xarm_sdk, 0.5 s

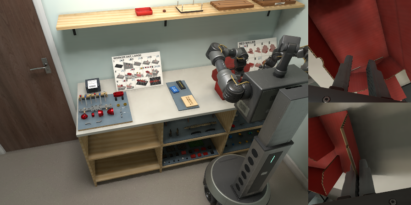R 485 -297 861, -13 45 -88, -4 -89 -45, 2. L 478 -78 932, 13 -19 -97, 79 -57 22, 25. Base. Camera -801 983 2037, 72 -20 -66, -27 -96 0
right.set_servo_cartesian([484.8, -297.4, 861.5, -152.9, 7.5, 1.5])
right.set_gripper_position(18)
left.set_servo_cartesian([478.0, -78.2, 931.9, 167.3, 4.4, 52.9])
left.set_gripper_position(194)
base.move(0.0, 0.0, 0.0)

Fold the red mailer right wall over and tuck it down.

right.set_servo_cartesian([485.0, -297.5, 860.9, -153.1, 7.5, 1.5])
right.set_gripper_position(1)
left.set_servo_cartesian([480.3, -142.3, 932.4, 171.7, 14.8, 69.6])
